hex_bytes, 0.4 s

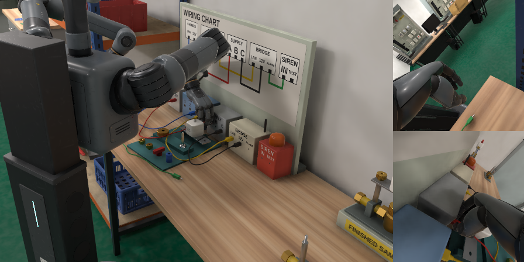R 47 681 1444, 8 100 4, 51 0 -86, 7, tips 15 35 123, 24 58 124, 6 58 124, -14 43 56. L -363 569 1502, 0 100 0, 98 0 20, 22, tips 17 -27 124, 25 -66 125, 6 -66 125, -13 -40 67. Base. Camera 747, 1 45 89, 100 -2 0

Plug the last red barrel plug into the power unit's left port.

7D97F87FA80275A7FEE007C56D786C8088C58408008A0835800800800800800800800800800C5B800800800800800800800800800800800800800800800
